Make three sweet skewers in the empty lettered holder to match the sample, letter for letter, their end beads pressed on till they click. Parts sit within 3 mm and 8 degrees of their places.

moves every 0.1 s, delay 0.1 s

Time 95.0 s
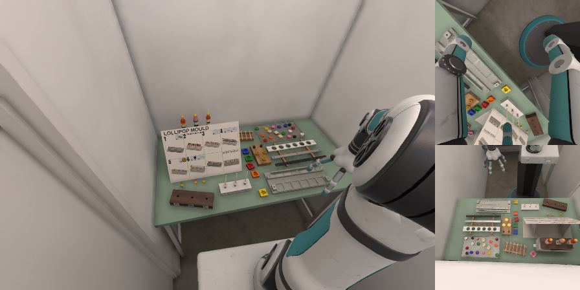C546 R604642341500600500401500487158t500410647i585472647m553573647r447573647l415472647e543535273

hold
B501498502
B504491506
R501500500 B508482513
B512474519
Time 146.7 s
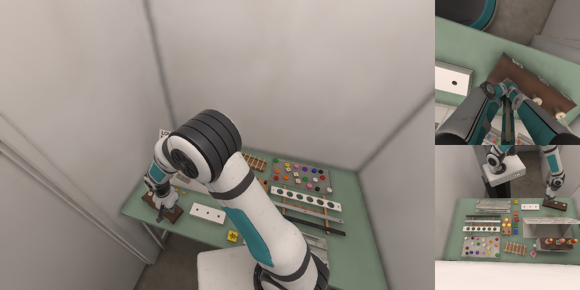C546 R441701340500600500441500581004t500492647i508500650m505510649r494511649l490499651e490557301

Rt500494500i510496496m504504499r497504499l494497496
Rt500492500i508495498m505505499r494506498l491495496
Rt500490500i507496498m506506499r493507499l490495499
Rt500490499i507496500m506506499r494507499l491496500
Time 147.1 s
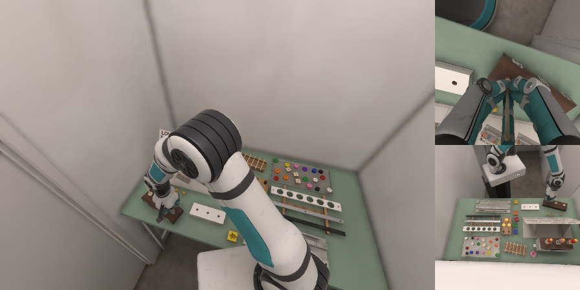C546 R441701340500600500441500581015t500485647i516496646m508514647r491514647l485496645e490557301

Rr497504500l495498501
hold
hold
hold
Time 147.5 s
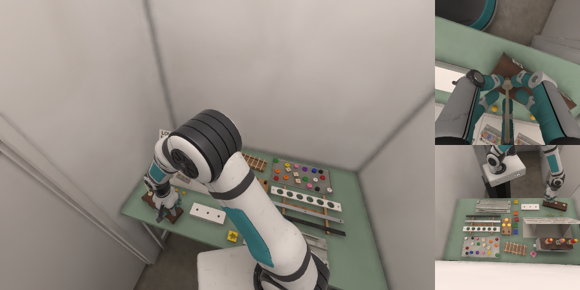C546 R441701340500600500441500581030t500477646i522493647m513519646r486519646l478493646e490557301

R501496500
R501492500
R501486499
R502480498
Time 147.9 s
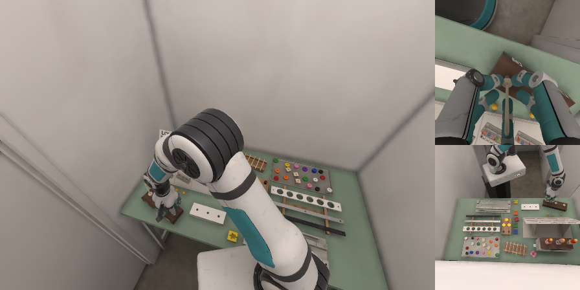C546 R441698340500600500441500581030t500477646i522493647m513519647r486519646l478493646e492556300

R502473499
R501468499
R500464499
R500465499
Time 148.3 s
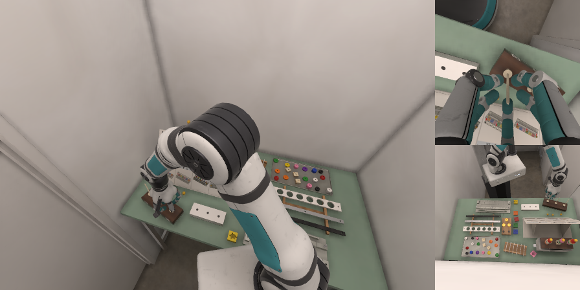C546 R441685340500600501441499581030t500477646i522493647m513519647r486519646l478493646e498550295

R501473499
R501482500
R501491500
hold
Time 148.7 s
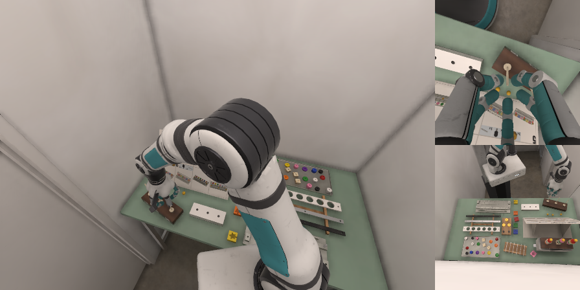C546 R441677340500600501441499581030t500477646i522493647m513519647r486519646l478493646e502547292

hold
hold
hold
R506499499t500496500i504499500m502503500r498503500l496498500
R511499499t500494500i506498500m504505500r496504500l494498500
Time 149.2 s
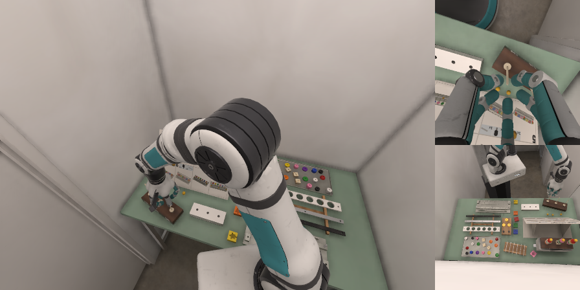C546 R442677340500600500441500581031t500476646i522493647m514519647r486519646l478493646e502546292

R520499500r497504500
R528499501m502503500
R538498501
R546498502
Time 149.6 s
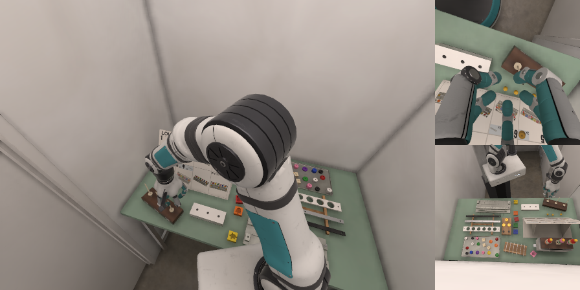C546 R453677341500600500441500581041t500471646i528491647m517523646r483523646l473491646e508543291

R552498502
R555499502
R557499502
R557499502
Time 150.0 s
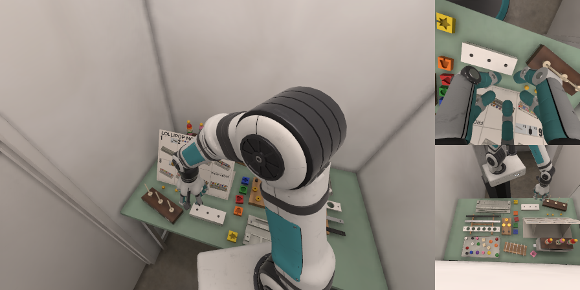C546 R475676342499600500441499581041t500471646i528491647m517524646r483523646l473491646e519539287

R556499503
R556500505
R556501508
R555502510
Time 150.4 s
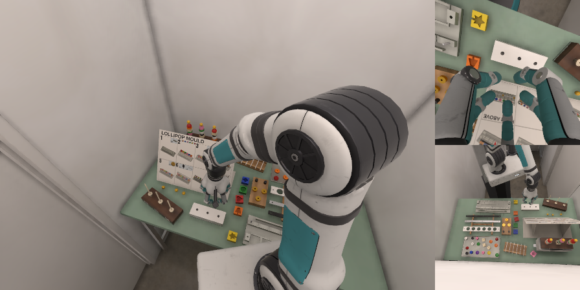C546 R499677344499600500441499581041t500471646i528491647m517524646r483523646l473491646e528537284

R554503513
R554504516
R554506518
R554508520
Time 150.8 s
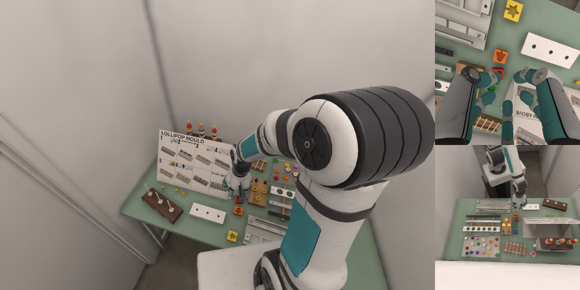C546 R522679350499600500441499581041t500471646i528491647m517524646r483523646l473491646e533537287

R553509522
R552509523
R551509524
R550509525
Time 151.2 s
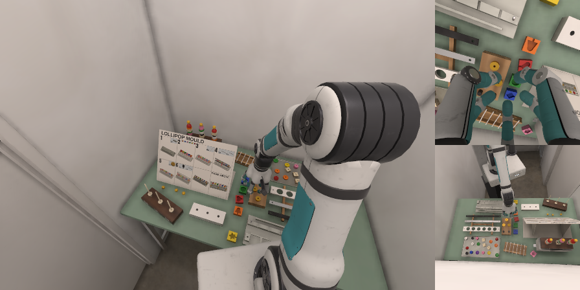C546 R543683359499600500441499581041t500471646i528491647m517524646r483523646l473491646e539540296

R549510526
R548511528
R547513529
R547513529
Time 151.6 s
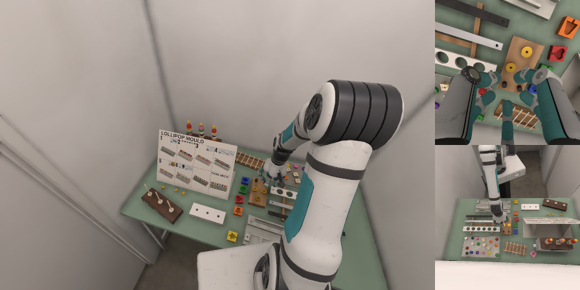C546 R564688371499600500441499581041t500471646i528491647m517524646r483523646l473491646e548547308

R546514530
R544515531
R541515530
R537513527
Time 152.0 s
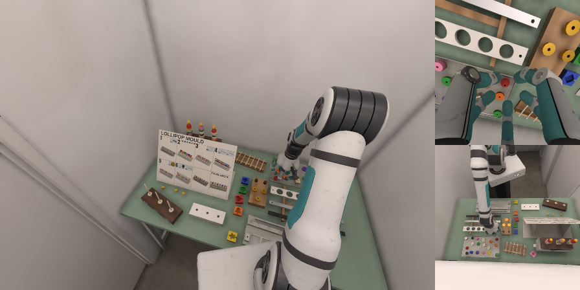C546 R582694384499600500441500581041t500471646i528491647m517524646r483523646l473491646e558557319

R531510522
R524508517
R516506512
R510503507
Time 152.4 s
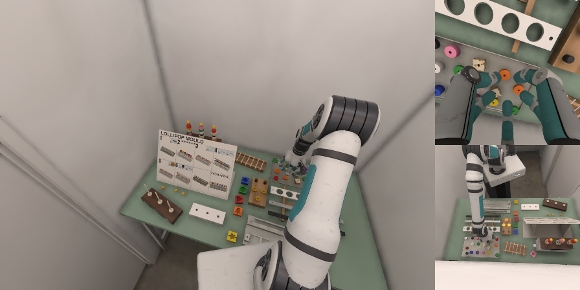C546 R593698391499600500441500581041t500471646i528491647m517524646r483523646l473491646e563564325

R505501503
hold
hold
hold
hold
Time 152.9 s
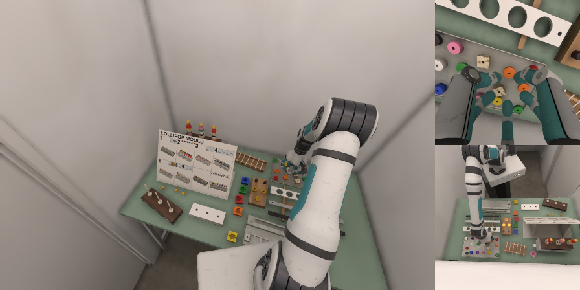C546 R595699392500600500441500581041t500471646i528491647m517524646r483523646l473491646e564565325

R499499499
R498499499
hold
hold
hold
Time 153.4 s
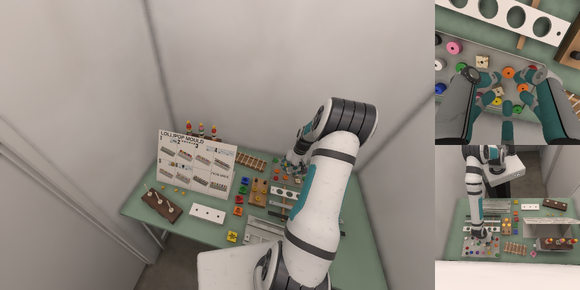C546 R594699392500600500441500581041t500471646i528491647m517524646r483523646l473491646e564565325

R499501500
R499505500
R499512500
R499517500
R498521500
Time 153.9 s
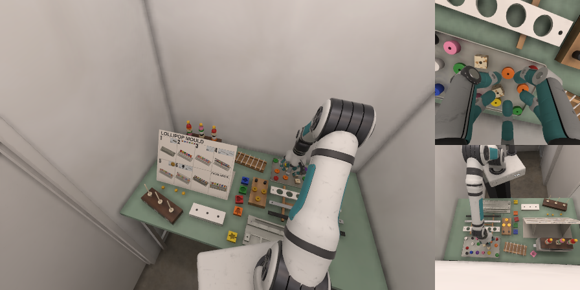C546 R594703393500600500441500581041t500471646i528491647m517524646r483523646l473491646e565568328

R499523501
R499523500
R499520500
R499515499
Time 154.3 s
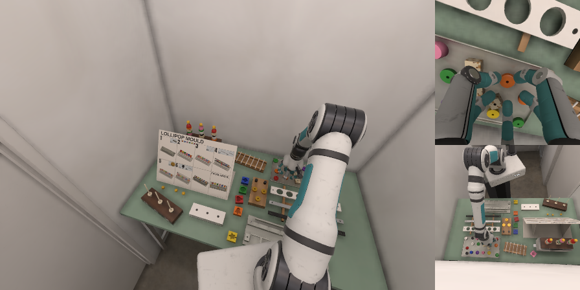C546 R593713393500600500441500581041t500471646i528491647m517524646r483523646l473491646e566574332

R500511498
R500507499
R500505500
hold
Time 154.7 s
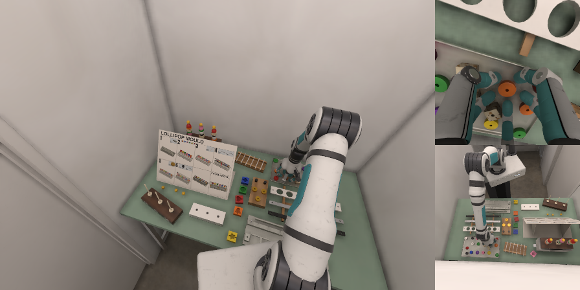C546 R593717394500600500441500581041t500471646i528491647m517524646r483523646l473491646e567577333

hold
Rt500501500i499500500m499499500r501499500l500500501
Rt500505500i495501500m497496500r502496500l504501500
hold
Rt500505500i495502500m497496500r503496500l505501500
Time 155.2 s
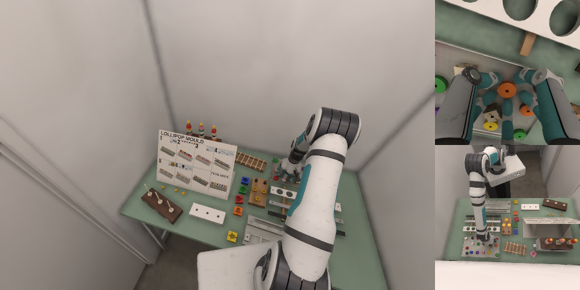C546 R593718394500600500441500581035t500475646i525492646m515521647r485521646l475492646e567577333

Rt500505500i496502500m497496500r503496500l504501500
Ri496502500m497496500l504501500
Rt500505500i496502500m497496500r503496500l504502500
Rt500499500i495501500m500499500r501500500l504502500
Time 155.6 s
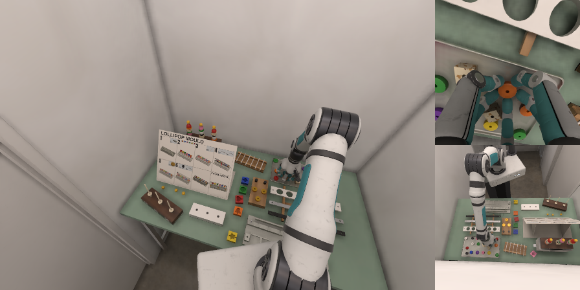C546 R593718394500600500441500581027t500479647i520493647m513518647r487518647l479493647e567577333

Rt500502499i497501499m498497499r502498499l502501499
Rt500506497i492502496m495492496r505493496l507502496
R500499499t500510495i487504492m491488492r509488492l513504492
R500496499t500511494i485505491m490486491r510487491l515505492
R500491499t500509496i488504493m492489493r508489493l512504494
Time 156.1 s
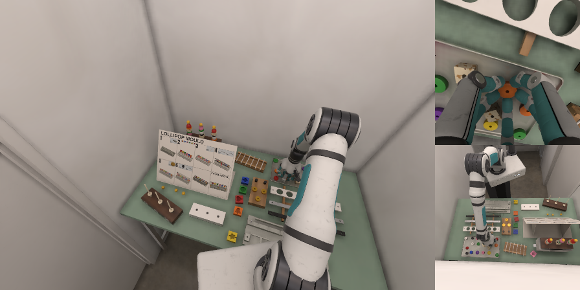C546 R593717394500600500441500581024t500480646i519494646m512516646r488516646l481494646e567577333

R500486499r508490494
R499482498
R499480498
R499481499
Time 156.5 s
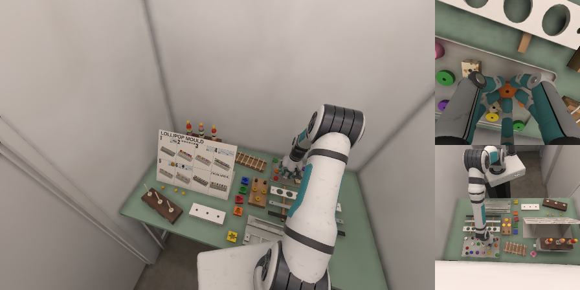C546 R593710393500600501441499581024t500480646i519494646m512516646r488516646l481494646e566572330

R500485499
R500491499
hold
hold
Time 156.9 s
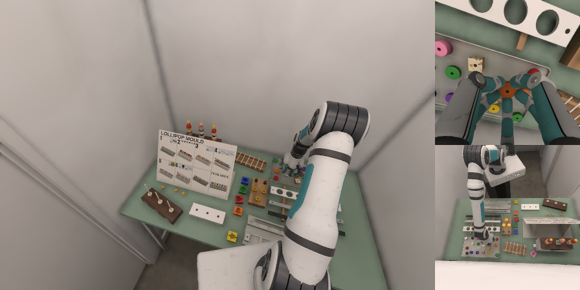C546 R593706393500600500441500581024t500480646i519494646m512516646r488516646l481494646e565570329

hold
R498496498
R496493496
R492488492
R486485487
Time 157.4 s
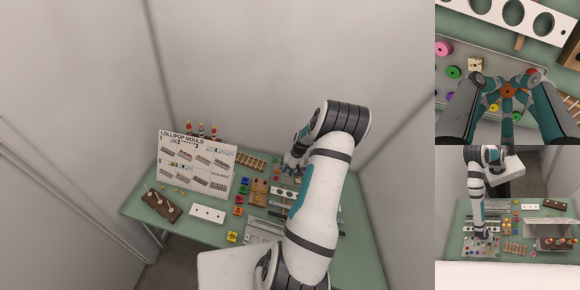C546 R591704392500600500441500581024t500480646i519494646m512516646r488516646l481494646e564567327

R479482483
R473481479
R466480475
R461480472
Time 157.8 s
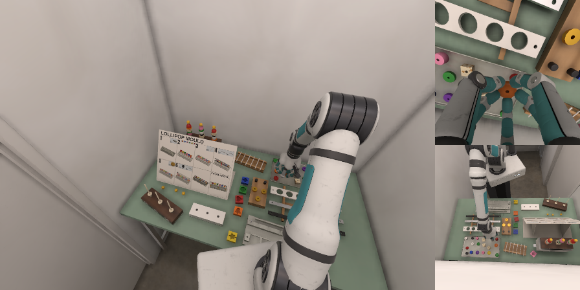C546 R580696384500600501441499581024t500480646i519494646m512516646r488516646l481494646e557557320

R459480470
R459481470
R457482470
R456483471
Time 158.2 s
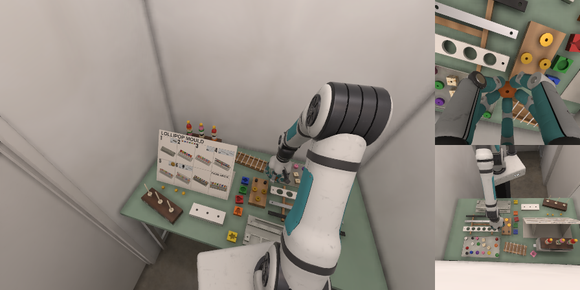C546 R562688371500600501441500581024t500480646i519494646m512516646r488516646l481494646e547547308

R455483473
R454484474
R453486476
R452487477t500509495i489504494m492489493l511504494
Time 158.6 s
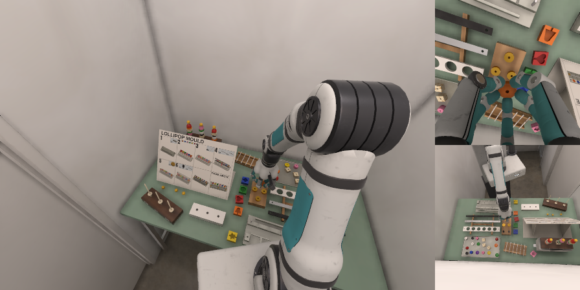C546 R543682361501600501441500581024t500480646i519494646m512516646r488516646l481494646e538540296

R452489478
R452491478
R451491479
R450491480
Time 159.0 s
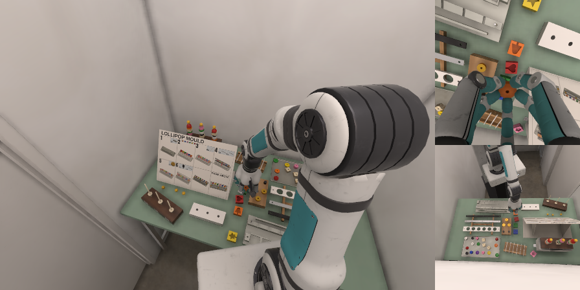C546 R522678352501600501441500581024t500480646i519494646m512516646r488516646l481494646e533537286

R450492482
R449493485
R448494488
R447495490
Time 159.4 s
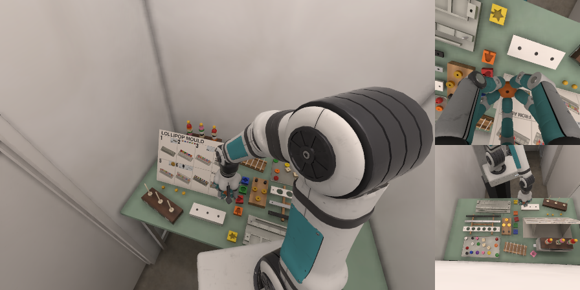C546 R499675345501600501441500581024t500480646i519494646m512516646r488516646l481494646e528537283

R447496492
R447497493
R446498495
R445499498
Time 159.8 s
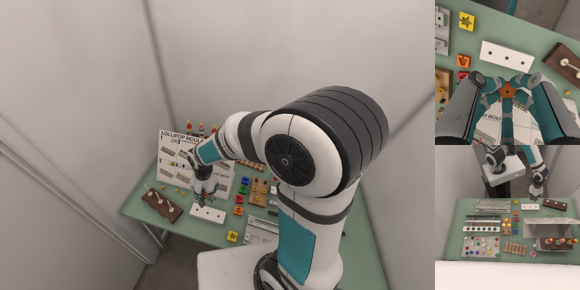C546 R477674342501600501441500581024t500480646i519494646m512516646r488516646l481494646e520538285

R445499500
R447499500
R452499499i490504495r509490494
R459500498
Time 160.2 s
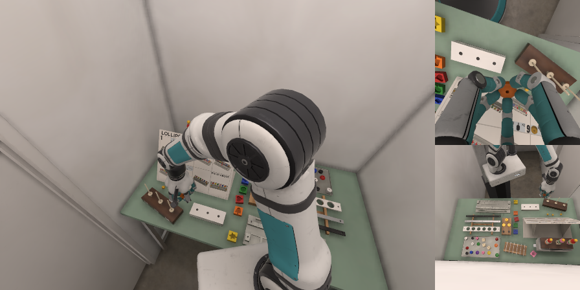C546 R452674342501600501441500581024t500481646i519494646m512516646r488516646l481494646e510543290

R467499498
R475499498
R483499499
R489499499r509490493l510504495
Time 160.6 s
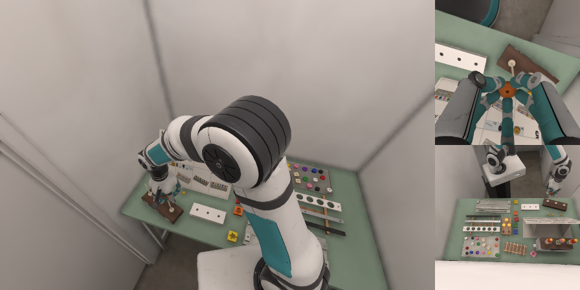C546 R442674342500600500441500581024t500481646i519494646m512516646r488516646l481494646e503546292

R495499499
hold
hold
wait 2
R502499499
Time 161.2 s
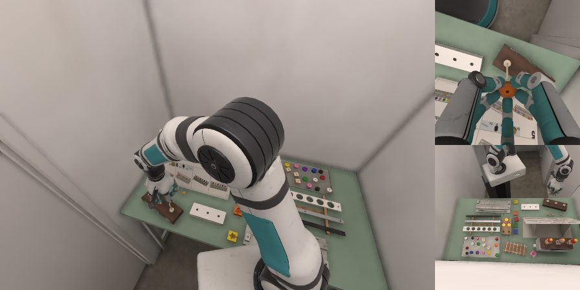C546 R441674342500600500441500581023t500481646i519494646m512516646r488516646l481494646e503546292

R503499499
hold
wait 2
R501500499
R500503499i490505494m491489492
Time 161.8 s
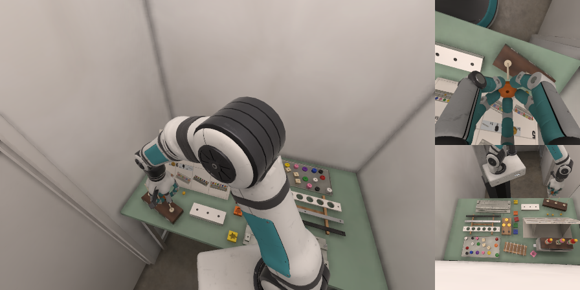C546 R441674341500600500441500581023t500481646i519494646m512516646r488516646l481494646e503546292

R500507499
R500509500
R501510500
R501510499
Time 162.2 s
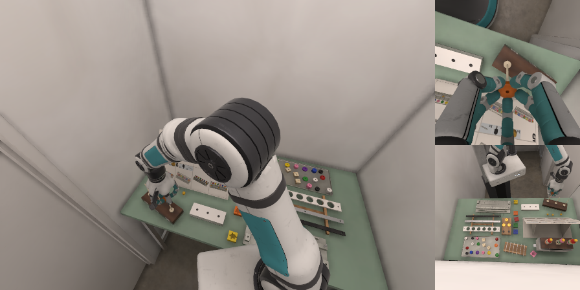C546 R441677342500600500441500581023t500481646i519494646m512516646r488516646l481494646e501548294

R501508499
R501507499
R502505499
R502504499
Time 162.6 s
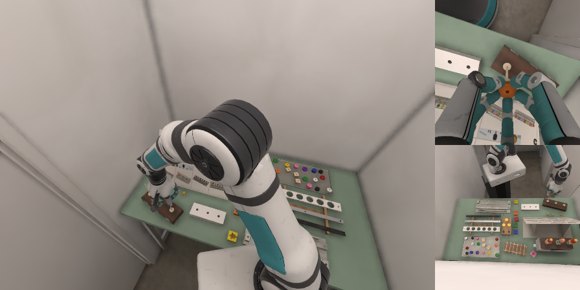C546 R441681342500600500441500581023t500481646i519494646m512516646r488516646l481494646e499549295

R501502499
R501501499
hold
hold
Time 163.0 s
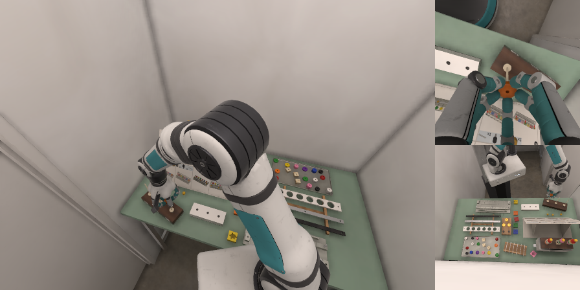C546 R441683341500600500441500581023t500481646i519494646m512516646r488516646l481494646e499549295

hold
R501502499
R501505500
R501511500
R501516499
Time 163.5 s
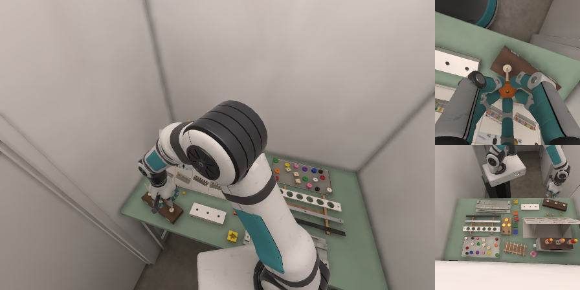C546 R441684342500600500441500581023t500481646i519494646m512516646r488516646l481494646e497550296

R501521499
R501523499i490504495r509489492l509504495
R501523500
R501521500
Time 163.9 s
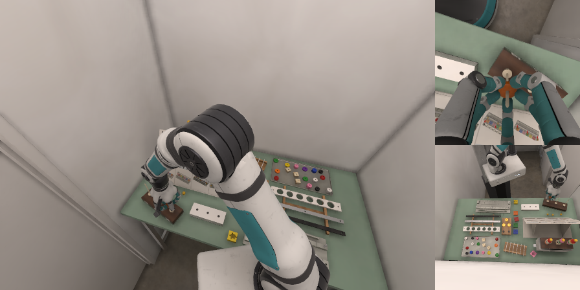C546 R441694342500600500441500581023t500481646i519494646m512516646r488516646l481494646e493555300

R501518499
R501514499
R501511499
R501509499
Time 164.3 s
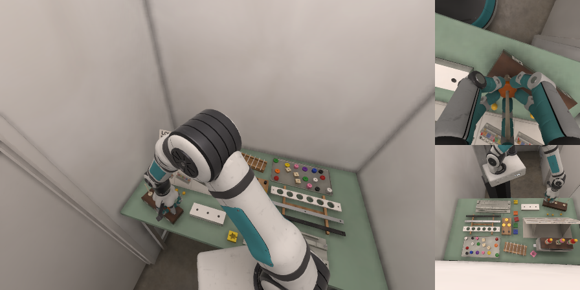C546 R441702342500600500441500581023t500480646i519494646m512516646r488516646l481494646e490559303

R501506499
R501503500
hold
hold
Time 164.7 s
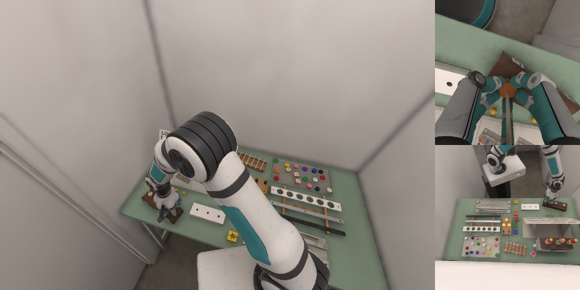C546 R441704342500600500441500581023t500480646i519494646m512516646r488516646l481494646e489560303

hold
Rt500507497i493503497m493492495r507492495l507503497
Rt500502499i497501499m498497499r502497499l502501499
Rt500499500i501500500m500501500r500501500l499500500
hold
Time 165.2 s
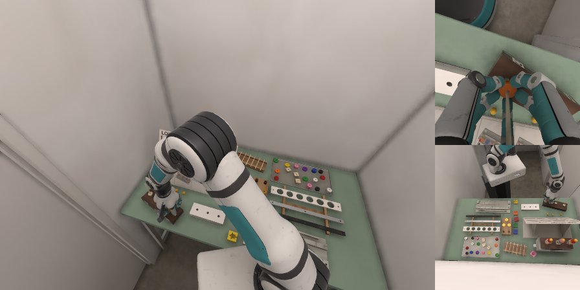C546 R441704342500600500441500581025t500480646i519494646m512517647r488517646l480494646e489560304

Rm500501499r500501499
Rt500499499i501500499m500500499r500500499l499500499
Rt500497500i503499500m502502500r498502500l497499500
Rt500495500i504499500m502503500r498503500l496499500
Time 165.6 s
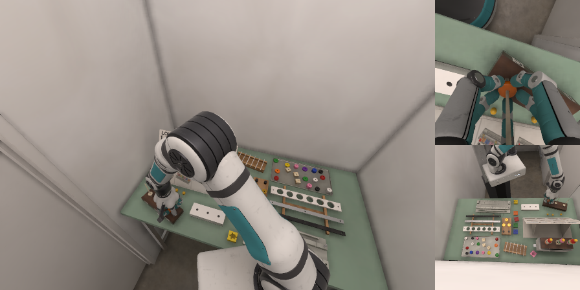C546 R441704342500600500441500581027t500478646i521493646m513518646r487518646l479493646e489560304

Rt500496500
Rt500498500i503499500m502502500
Rr499501500
R501495499t500499501r499501501
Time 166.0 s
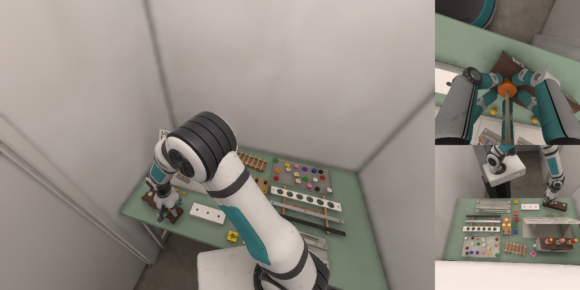C546 R441704342500600500441500581035t500474646i525492646m515521646r485521646l475492646e489560303

R501491499
R501484499m500501500
R501477499
R501469499l499499501
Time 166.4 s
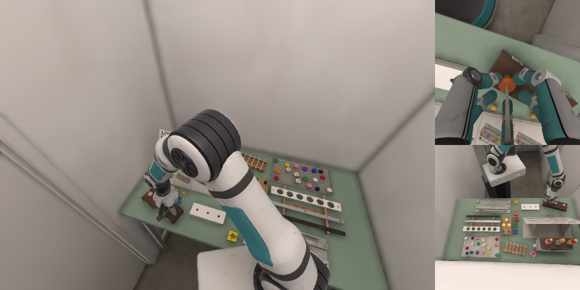C546 R441698342500600500441500581037t500473647i525492646m516522646r484522647l475492646e492556301

R501463499
R501459499
R501460499
R501469499
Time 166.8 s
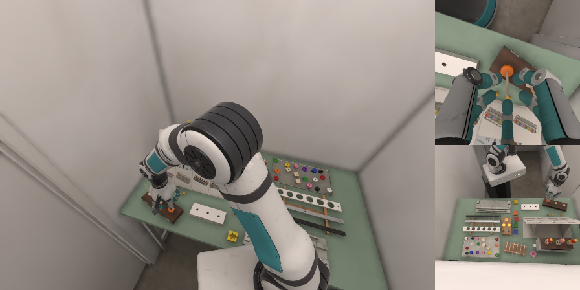C546 R440680342500600501441499581037t500473647i525492646m516522646r484522647l474491647e499549295

R501480499
R501490499
hold
hold
